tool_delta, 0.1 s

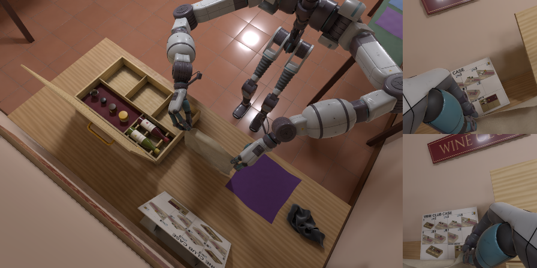R 24 1080 509, 44 64 -63, -66 -24 -71, 0, tips 21 49 154, 30 65 155, 6 64 155. L 236 1081 345, -34 94 -3, 59 24 77, 0, tips 20 -47 154, 30 -62 155, 6 -60 154. Base. Camera 2197, 7 91 40, 100 -8 0

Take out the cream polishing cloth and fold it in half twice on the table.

R509534495501504502500t501515495i499490496m500495497 L502467491498499499500t503484495i499510496m500503498 B500500500
